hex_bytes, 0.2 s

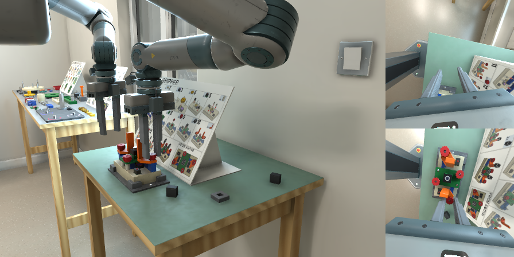R -115 277 789, 0 100 -1, 80 1 60, 24. L -287 268 1006, 0 100 0, 58 0 81, 50. Base. Camera 367, 0 25 97, 100 0 0

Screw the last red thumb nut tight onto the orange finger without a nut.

8017FC7FD80C800973DC08008008008008008009C6800800800
